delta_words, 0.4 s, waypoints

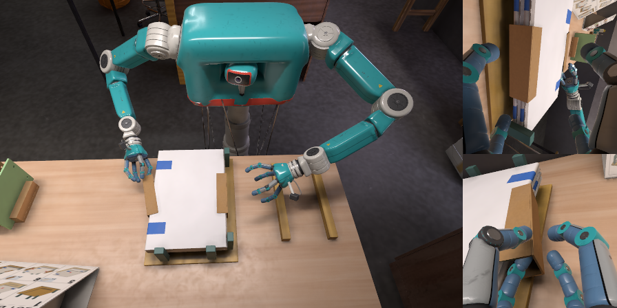R -325 860 483, 29 30 -91, -55 83 10, 27, tips 0 -20 123, 20 0 123, 0 20 123, -21 0 123. L 101 791 419, -87 46 -19, -16 -62 -77, 106, tips 0 60 123, 59 0 123, 0 -60 123, -60 0 123. Base. Camera 955, 2 82 57, 100 -2 0

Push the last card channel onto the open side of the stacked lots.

R left 18 down 1 away 10 tipnear 2 ccw 8 tipleft 2 open 1t500500500i500500500m500499500r500500500 L right 0 open 1t500500500i501500500m500499500r500500500 B500500500
